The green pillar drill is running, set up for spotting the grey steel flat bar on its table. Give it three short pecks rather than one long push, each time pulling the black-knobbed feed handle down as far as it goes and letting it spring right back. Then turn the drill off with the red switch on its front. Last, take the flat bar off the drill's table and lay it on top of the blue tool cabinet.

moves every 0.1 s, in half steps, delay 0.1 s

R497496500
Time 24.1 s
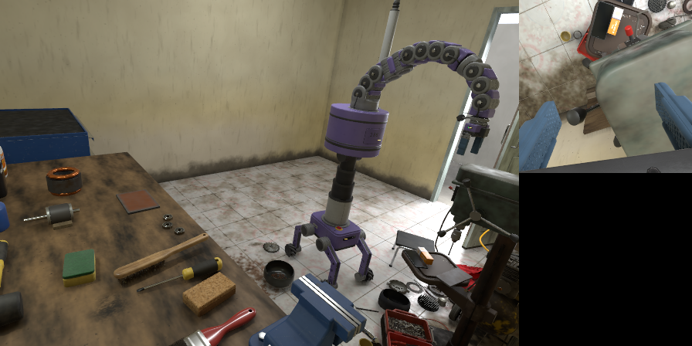C521 R744581566500600500590500544094e721480607

hold
R498498503
hold
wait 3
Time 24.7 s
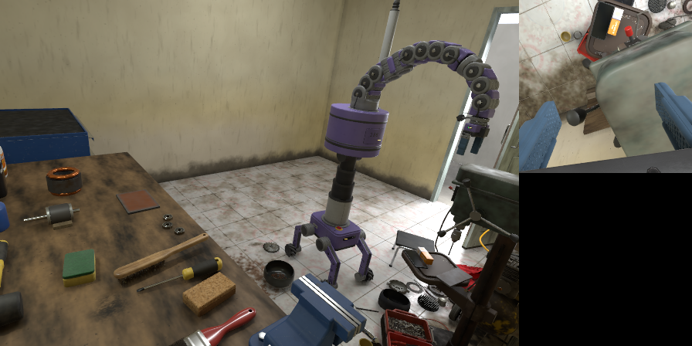C521 R744581566500600500590500544094e721480607

hold
hold
hold
hold
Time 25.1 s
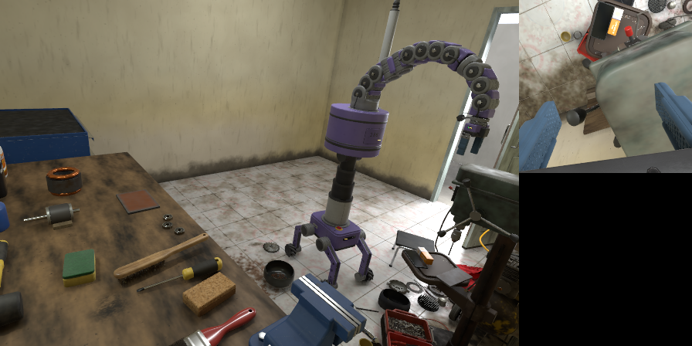C521 R744581566500600500590500544094e721480607

hold
hold
hold
hold
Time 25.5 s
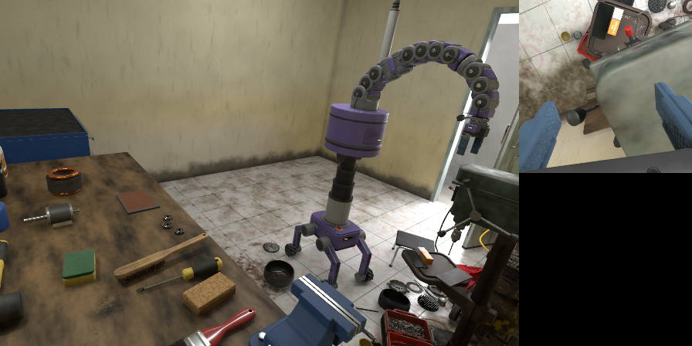C521 R744581566500600500590500544094e721480607

hold
hold
hold
hold
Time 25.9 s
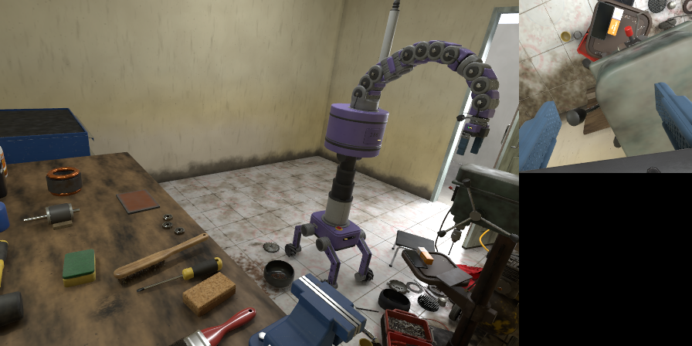C521 R744581566500600500590500544094e721480607

hold
hold
hold
hold
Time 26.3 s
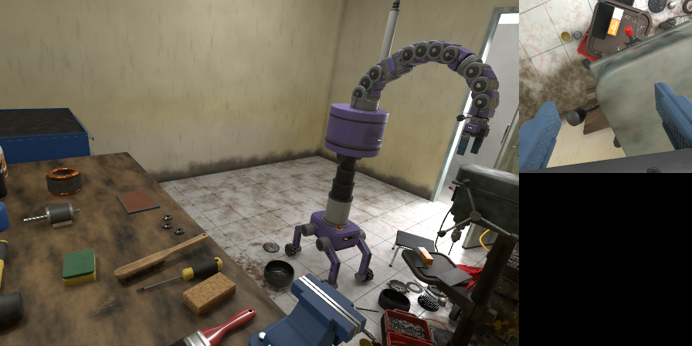C521 R744581566500600500590500544094e721480607

hold
hold
hold
hold
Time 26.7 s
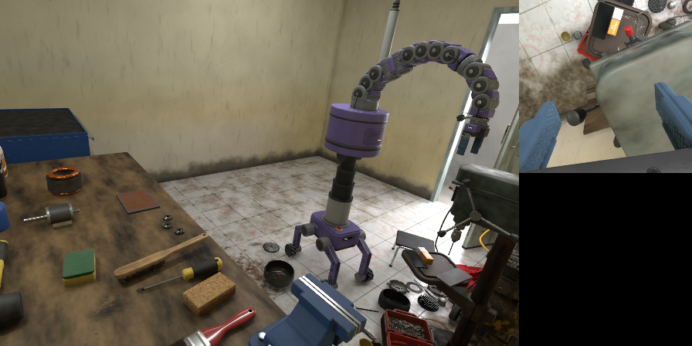C521 R744581566500600500590500544094e721480607

hold
hold
hold
hold
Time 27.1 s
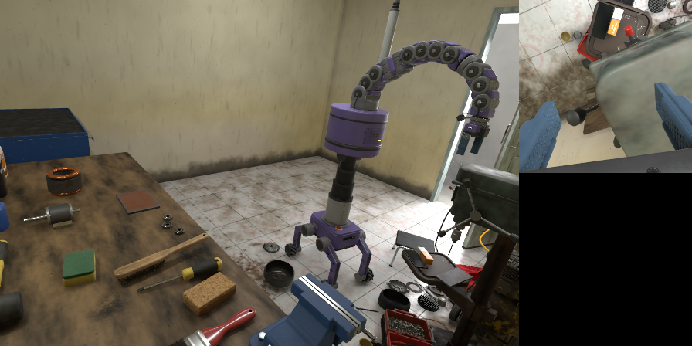C521 R744581566500600500590500544094e721480607

hold
hold
hold
hold
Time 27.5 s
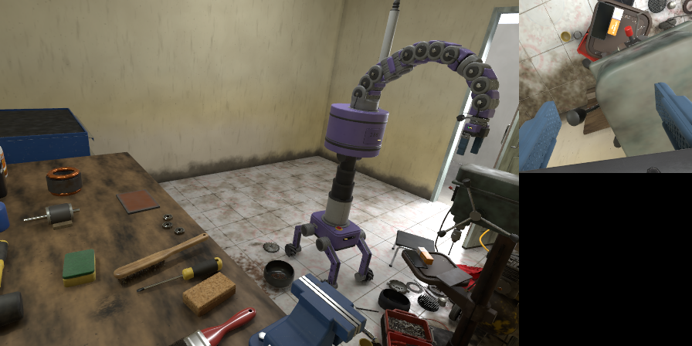C521 R744581566500600500590500544094e721480607

hold
hold
hold
hold
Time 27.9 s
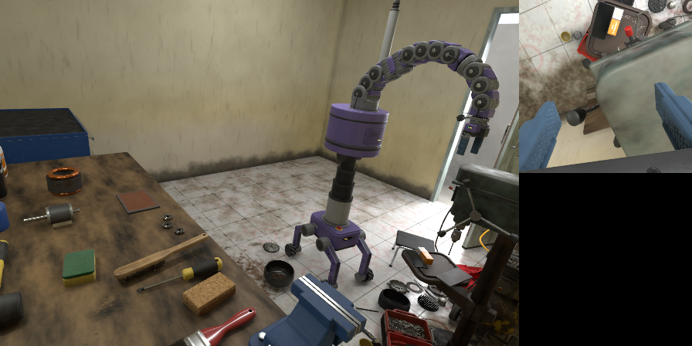C521 R744581566500600500590500544094e721480607

hold
hold
hold
R494490498505506496500
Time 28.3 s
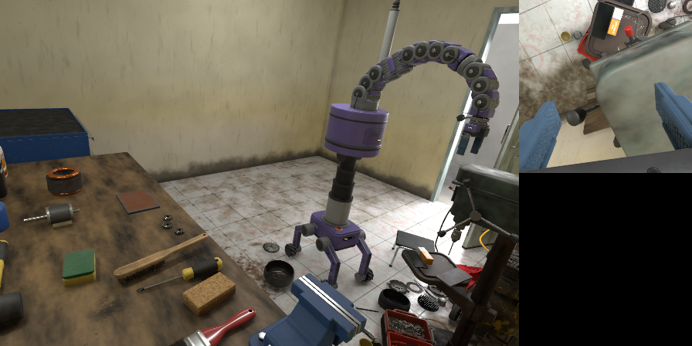C521 R744581566500600500590500544094e721480607

R489480494512514491500
R484472491515522486500
R481466488518526486500
R480464487519528484500
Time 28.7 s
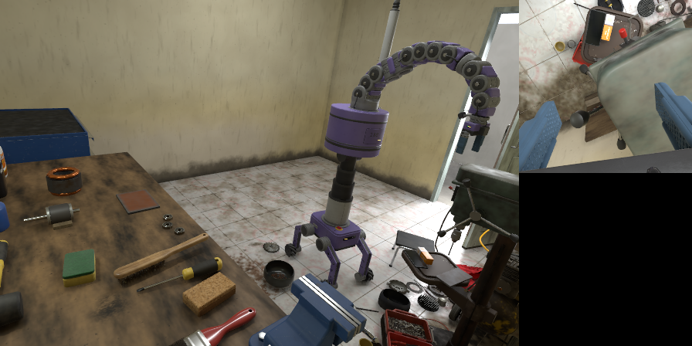C521 R742578565506600507593492535094e716480604

R477466488520528483500
R475464486522528484500
R478462486522528484500
R480466487521528486500
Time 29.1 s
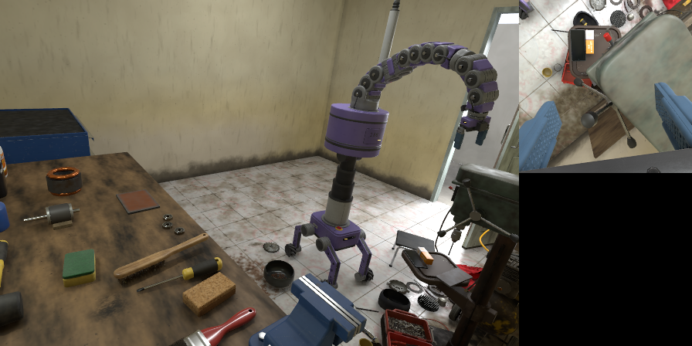C521 R738570562520596520597477512094e706481598

R478466486521528486500
R480464487520526483500
R482460487520526483500
R482460487522528484500e455522477
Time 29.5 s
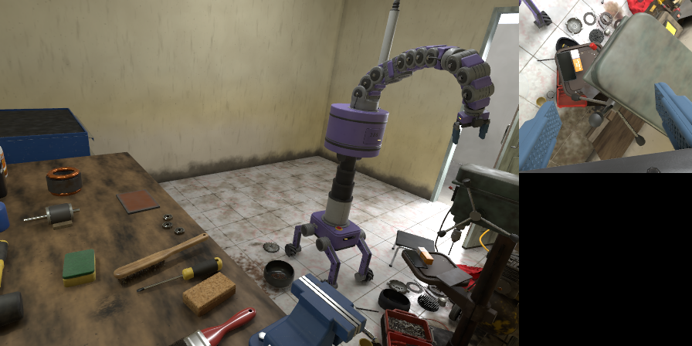C521 R734563559536589528593466488094e696484593

R484462485521528486500e448516473
R481464486522528484500e442514474
R479460484520528483500e441514479
R482458484520528483500e442512481
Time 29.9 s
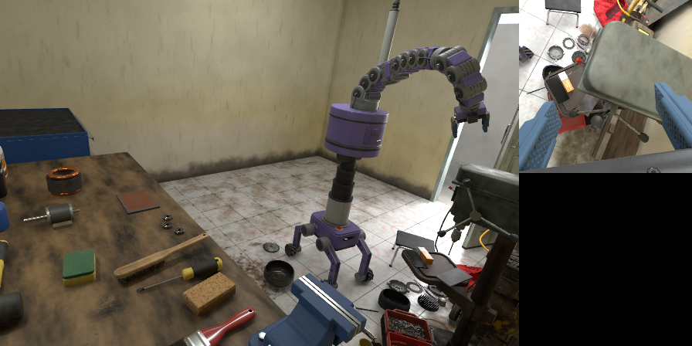C521 R730555556552579532584460463094e685486589

R482462487520528483500e445516484
R482462487520528483500e447514488
R482462487522528484500e450514490
R482460484522528484500
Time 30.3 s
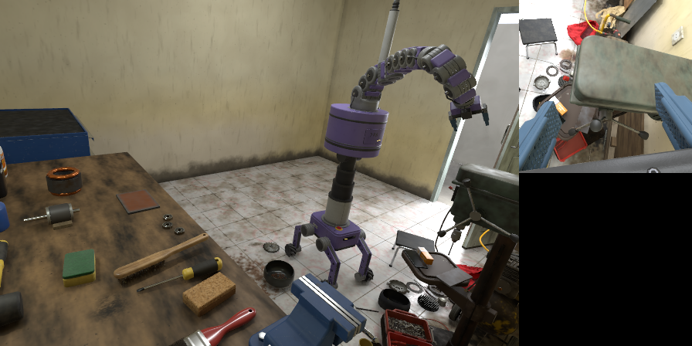C521 R727547552568567530569458441094e673486587

R482460484520528483500
R484462485519528484500e458506499
R482460484519528484500e457502501
R480460483520528483500e463504503
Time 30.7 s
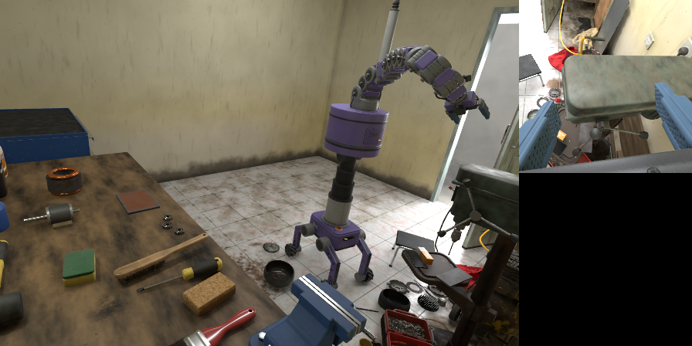C521 R723539548581554524549462422094e663487587

R483462480519526484500e469506505
R488468483517522488500
R488474489513518490500
R494480495509514492500
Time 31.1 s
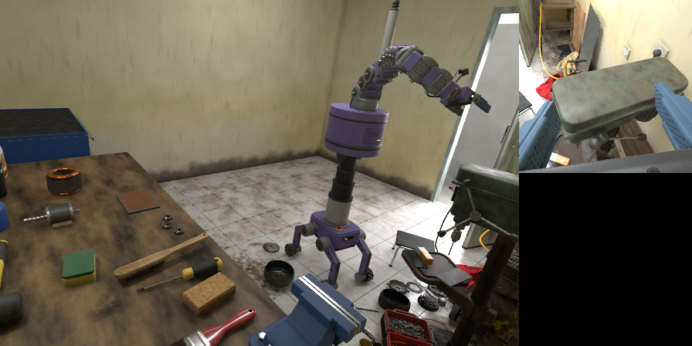C521 R719531543590542515529470409094e656486589

R497486498506508495500
hold
R500496503500502500500
hold
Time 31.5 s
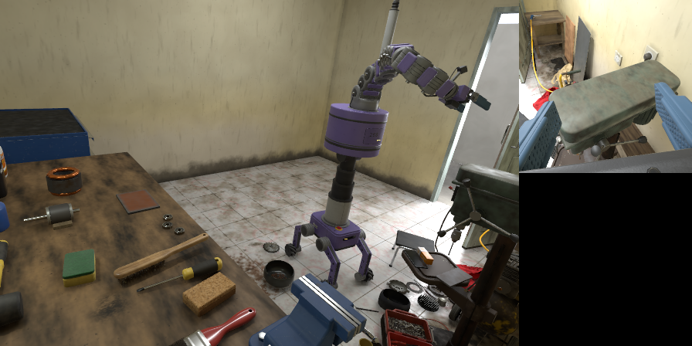C521 R718529542592537511521474406094e654486589

hold
R500496503
hold
hold
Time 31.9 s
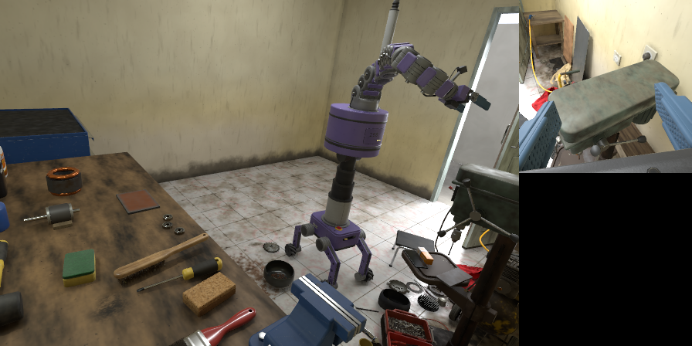C521 R718529542592537510521474406094e653486590

R502502504
R502510504e502520497
R502518504e502530497
R500526503e501538496
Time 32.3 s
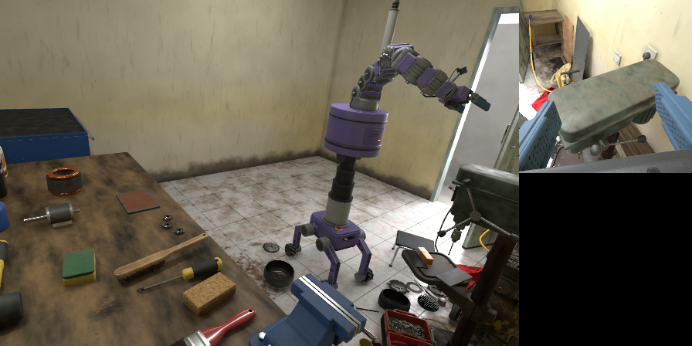C521 R718530542592537510521473406094e654487590

R500532503e501544496
R499542504e501550496
R502548504e502554494
R502550504e502556494
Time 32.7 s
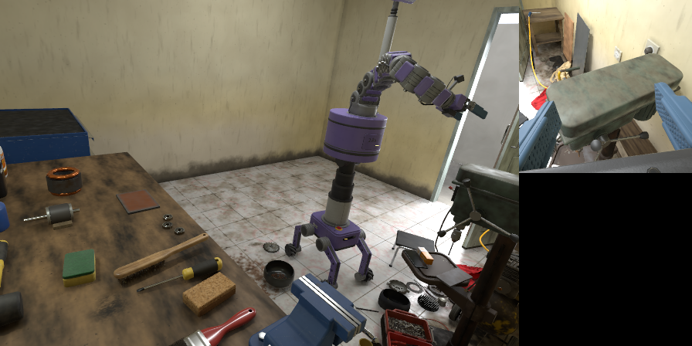C521 R717538542592537510521474406094e653495590

R500546503e501554496
R500544503e501552496
R502542504e502550497
R502540504e502550497
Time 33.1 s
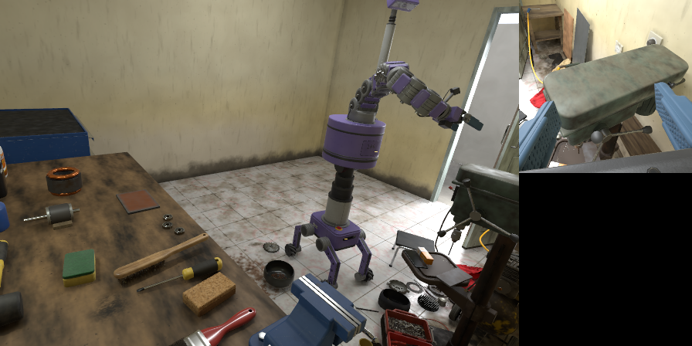C521 R718549542592537510521473406094e653506590

R501538506e502550497
R499540504e501550496
R500542503e502550494
R500536503e502546494
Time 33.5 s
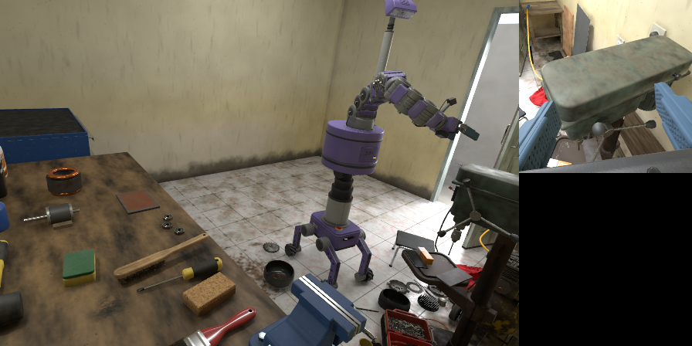C521 R718558542592537510521474406094e653515590

R503536502e502544497
R502536504e501546496
R502540504e501548496
R500540503e501550496
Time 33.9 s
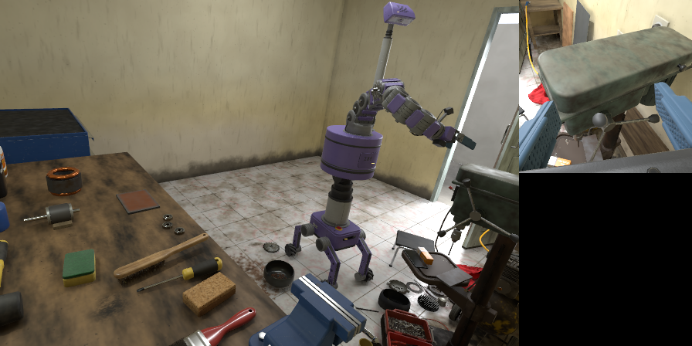C521 R718567542592537510521473406094e654524590

R500540503e501550496
R500542503e502552497
R502542504e502550497
R502540504e501548496
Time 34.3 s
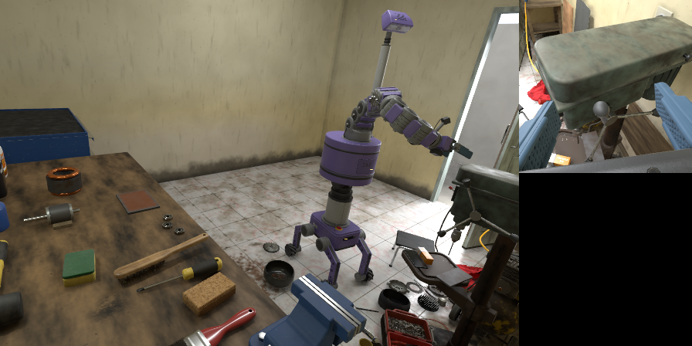C521 R718577542592537510521473406094e654534590

R500538503e501548496
R500542503e501550496
R500540503e502550497
R500540503e502550497
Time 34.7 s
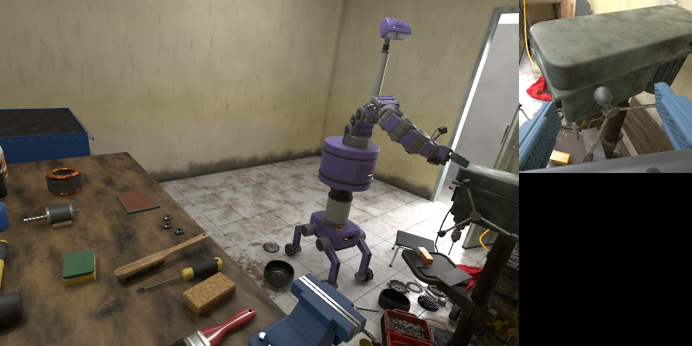C521 R718587542592537510521473406094e654543590

R502536504e502546497
R502530504e501544498
R500522503e500536497
R500512503e501524496
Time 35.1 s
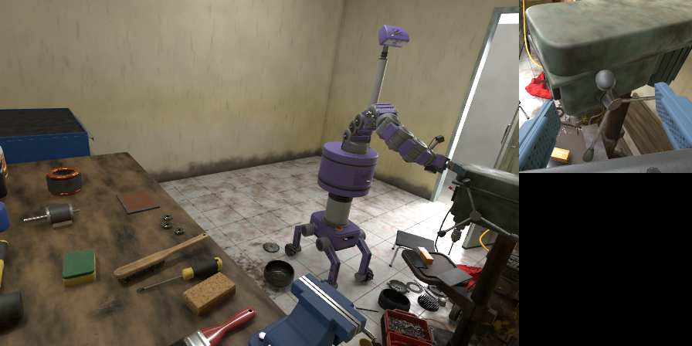C521 R718595542592537510521474406094e654552590

hold
hold
hold
R500500503
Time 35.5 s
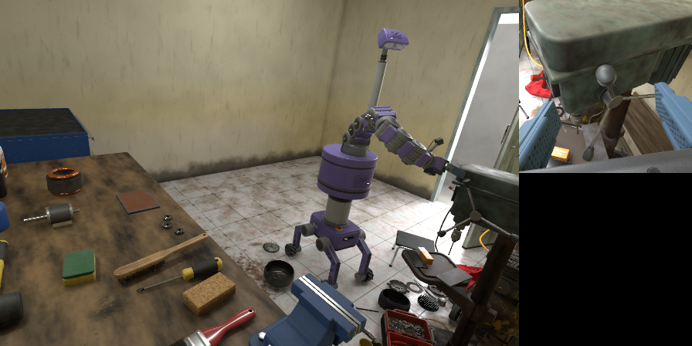C521 R718597542592537510521474406094e654554590

hold
R508500503500500500495
R525506506500498500500
R546514509500496500495
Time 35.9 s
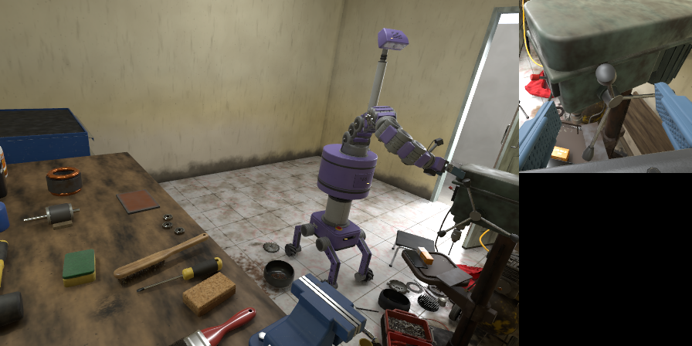C521 R718597542592537510521474406091e654555590

R561520508500496500495
R571524508499498502495
R577526510499500502495
R570524513498500499495
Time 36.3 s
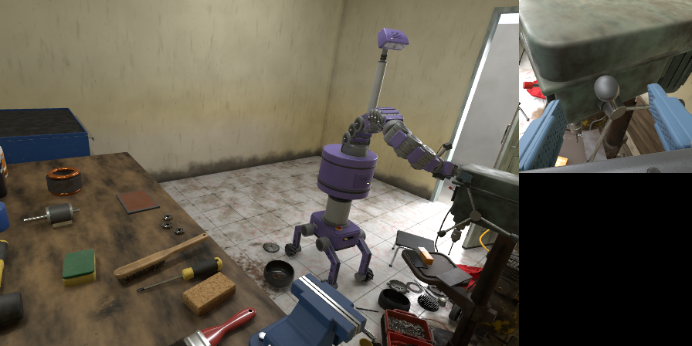C521 R730602543592537512523474406081e662557588

R556520512500500500495
R538512506500500500495
R525506506500500500495
R516504505500500500495
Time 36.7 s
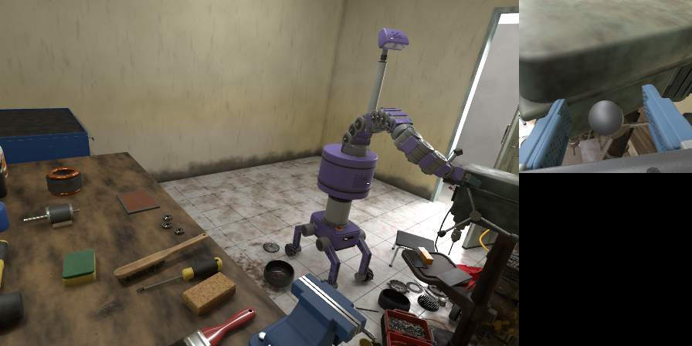C521 R743606545592537513524473407071e671559588

R506500505499500502495
R500498503499500502495
R499496502498500499495
R500498503498500499495
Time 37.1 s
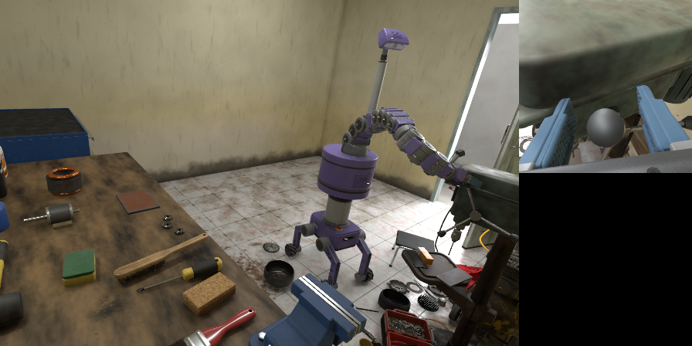C521 R745607545592538513524473407061e672559588

R500498503500500500495
R500496503500500500495
R500498503500500500495
R500498503500500500495
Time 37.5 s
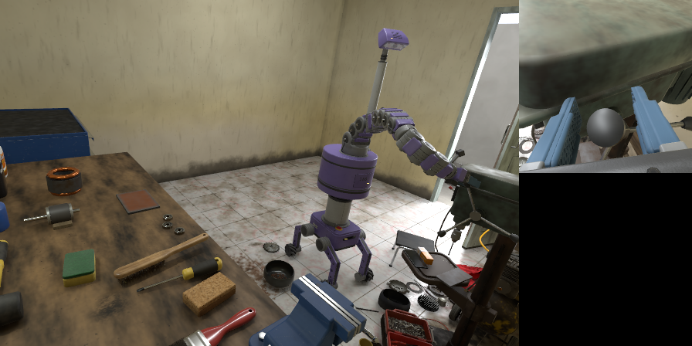C521 R745607545592537513524473407051e672559588

R500498503500500500495
R500496503500500500495
R500496503500500500495
R500498503500500500495
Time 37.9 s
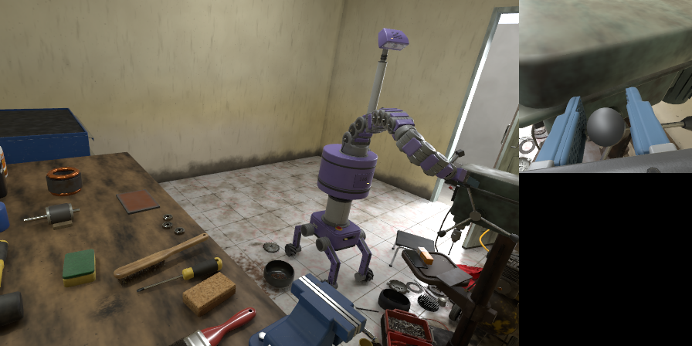C521 R745607545592537513524473407041e672559588

R500498503500500500495
R500496503500500500495
R500496503500500500495
R500496503500500500495
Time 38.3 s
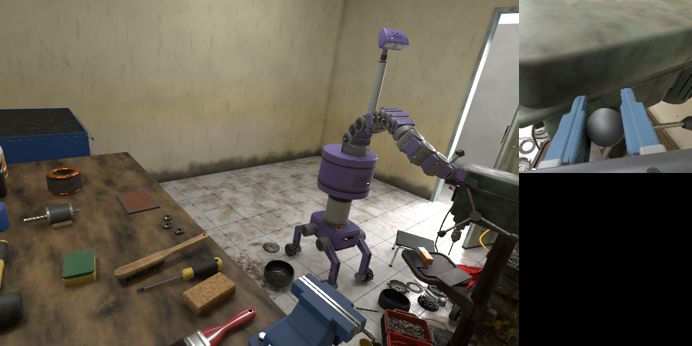C521 R745607545592537513524473407031e672559588

hold
R502494504500500500495
hold
hold
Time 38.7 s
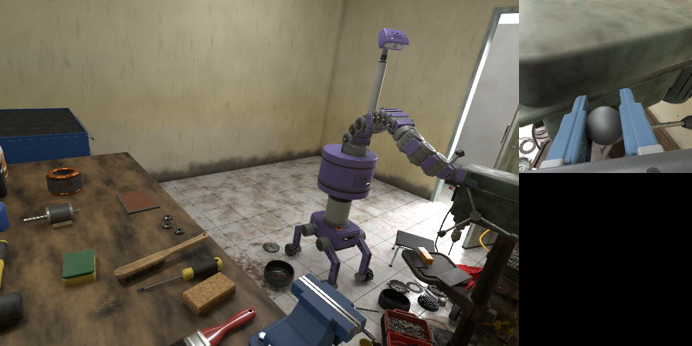C521 R745608545592537513524474407029e672559588

R501496506497500500500
R492502514483494500500
R482512527467488498500
R473526540447480498505
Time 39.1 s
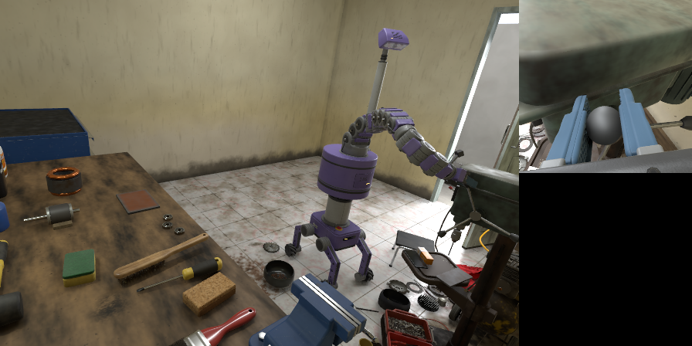C521 R744608545592538512525469409029e672558588

R468536546433474500500
R473536542433472500500
R479534534437472501500
R483534530439472502500
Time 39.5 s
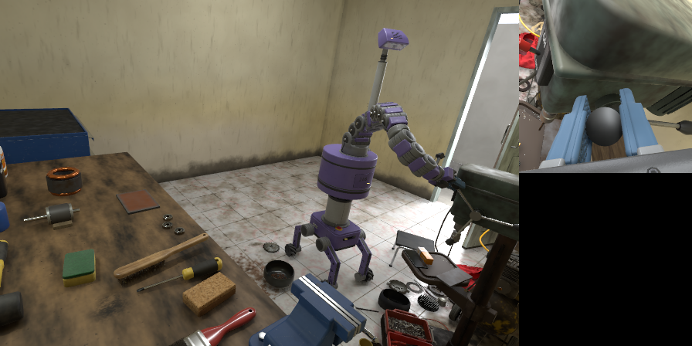C521 R738616553591540509536433435029e666556593

R487534528440472500500
R488538526440472500500
R488542526439470502500
R489544524439470502500
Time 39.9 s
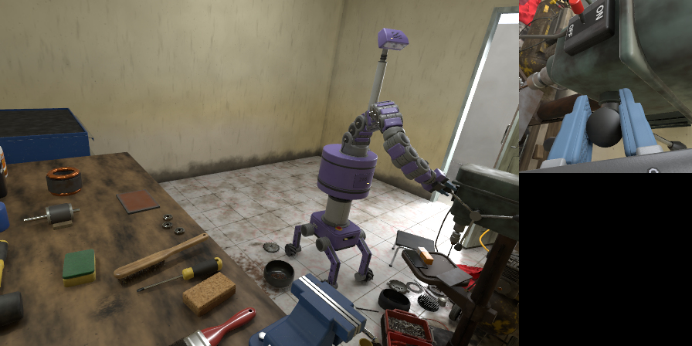C521 R734624557590543508544413478029e663557595

R490550523439470502500
R492570521428464503500
R491594518416458505500
R500606507418460506500
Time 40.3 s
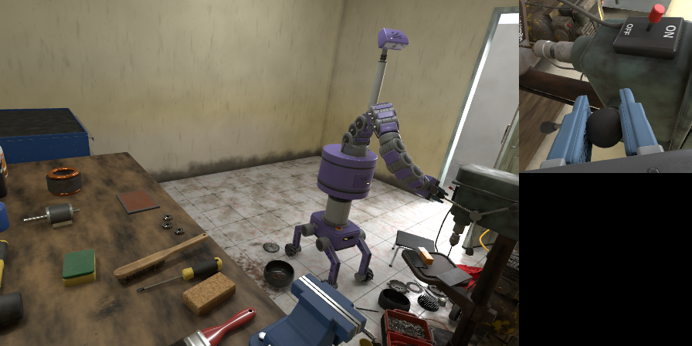C521 R730636561588547506543415531029e661564596

R508606496428464509500e535572483
R519608484437470511500e550574480
R528600476447472511500
R539592464453476513500
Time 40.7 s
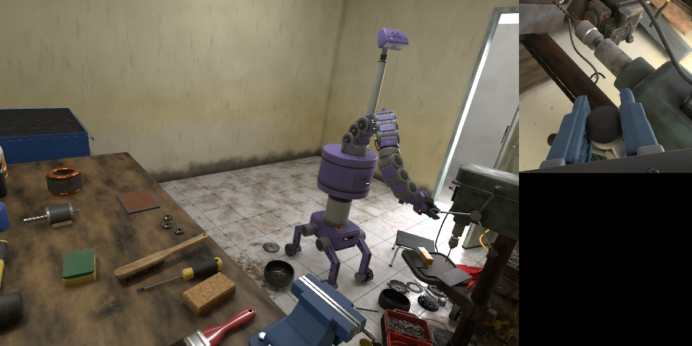C521 R731659559585552502530448580029e667579594

R546584455456478512500
R552570447459476512500
R557560440460476513500
R555544439464480511500
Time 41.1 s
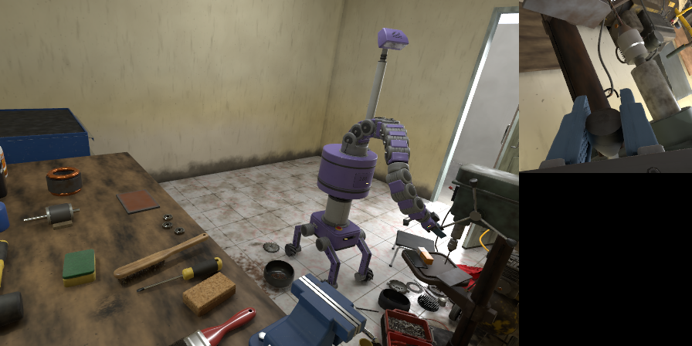C521 R739677549581558499516479596030e682596590

R554530441468482513500
R549516451470484510500e538546483
R541506461475486506500e522530481
R530498473482488504505e512526484
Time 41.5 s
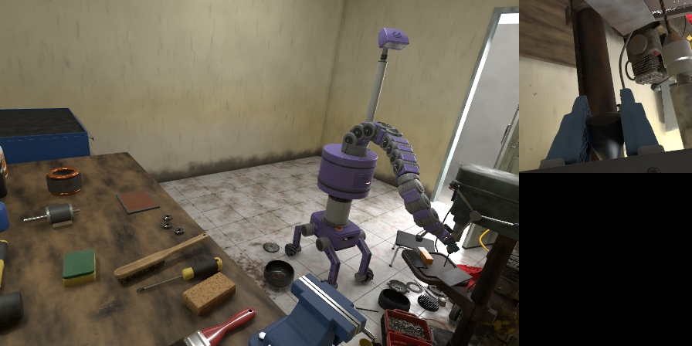C521 R749686537577564497502503600030e693610587

R524494481486490502500e508520489
R518490489
hold
R509490502498500499500
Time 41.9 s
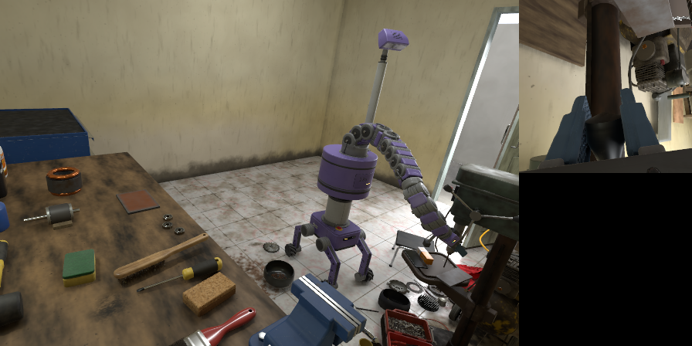C521 R753687532576565496495513599031e694613584

hold
R506490502
hold
hold
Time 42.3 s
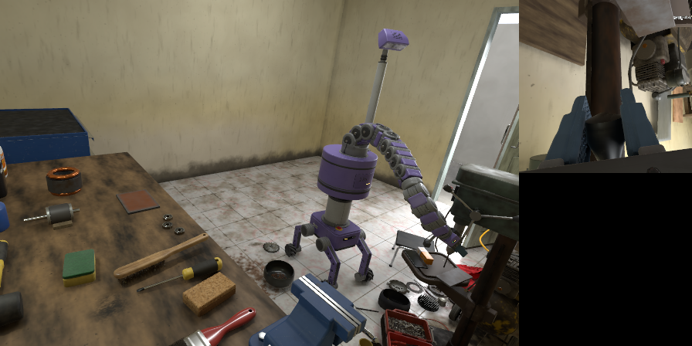C521 R753687532576564496495513599031e694614584

hold
R496488515507506500500
R483484530517514498500
R470474547525520494500
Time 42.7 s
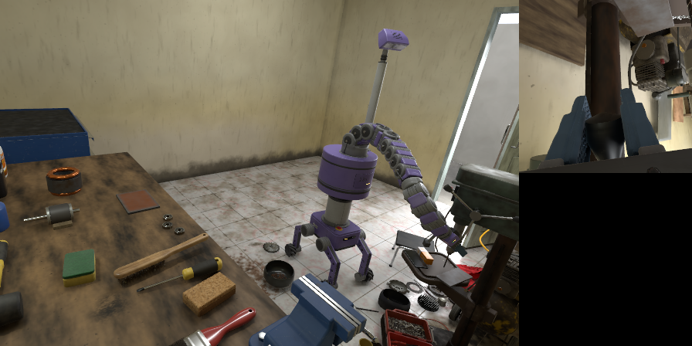C521 R752687533576565496496511599031e694612585

R460464560532522491500
R454452565537522490500
R454440568540522490500
R456424562542524491500
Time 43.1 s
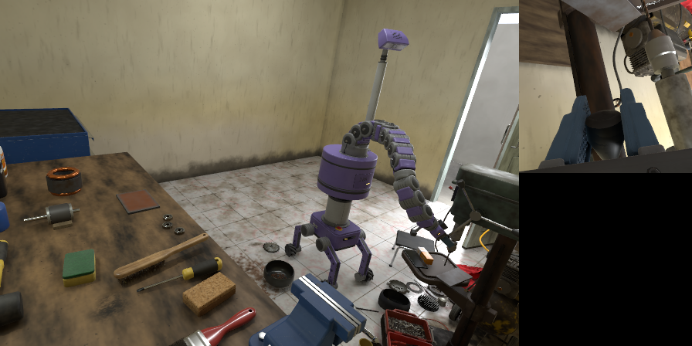C521 R742681545579561497512489599030e684599587

R460410557542522487500
R467404548546522489505
R474402538547524490500
R482396527554528491505
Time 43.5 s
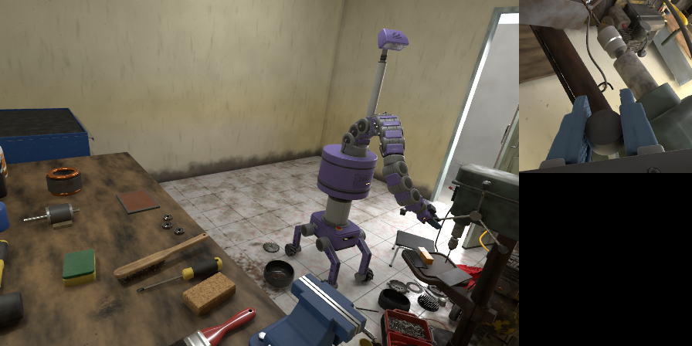C521 R733664558583556501527458586029e670581591

R487392518563530492500
R495392506576536492500
R500398497583540492500
R502418494575536493505
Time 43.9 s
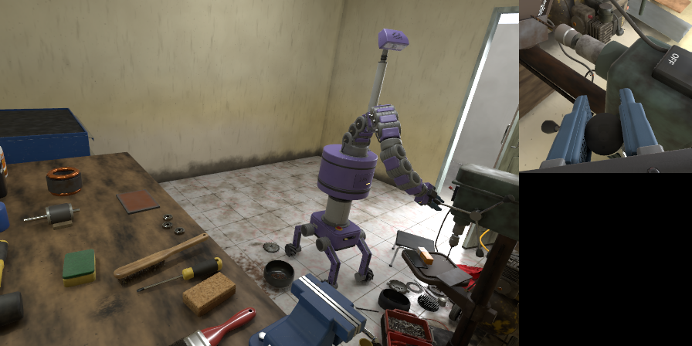C521 R731642561586550505542424550029e663565595

R502436494564532498500
R502444491560530500500
R504448491561530498500
R507450488563530499500
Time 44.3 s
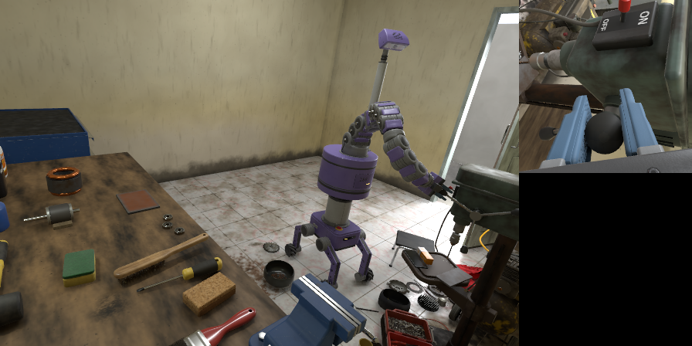C521 R734628559588546508546411497029e664557594

R508452486560528500500
R510454483559528501505
R514456481562528501500
R521452471573530502500
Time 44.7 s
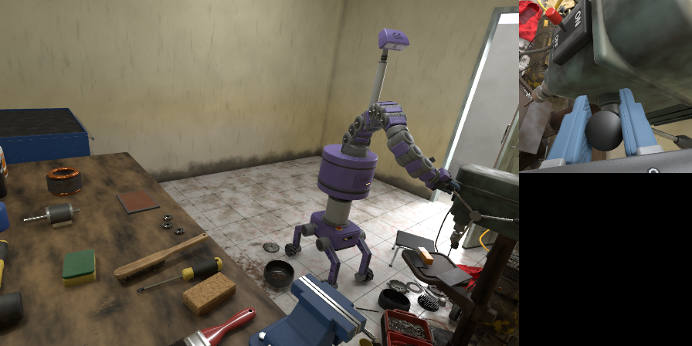C521 R737619555590543510542424451029e666555593

R530450463580534503500
R532458464569530501500
R529468471553522499500
R519480484528512499500
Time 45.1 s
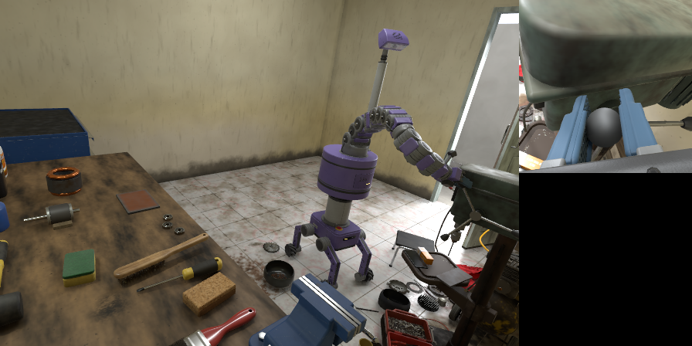C521 R743610547591539513529462412029e670557589

R506492499508504499500
R494502515487498498500
R484512528468492499500
R476526539448480499500
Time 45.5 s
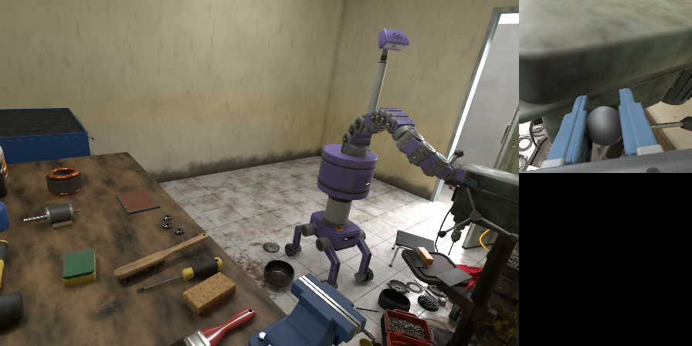C521 R744609546592538512525468409029e671558588

R472536544433472500500
R473538542433470500500
R478534536438472499500
R482532531440472500500
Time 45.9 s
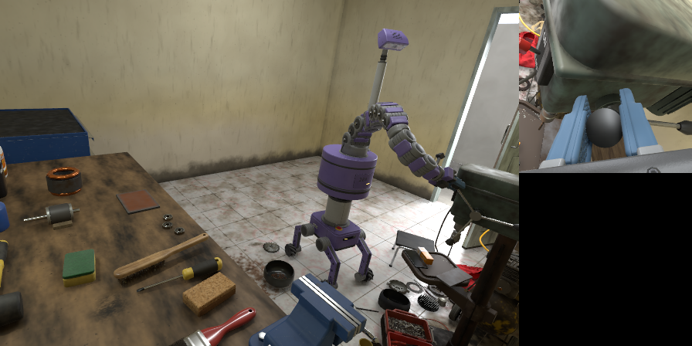C521 R738616553591540510537433435029e666555593

R484530528439472502500
R484534528439472502500
R484540528438472499500
R487542528439470502500
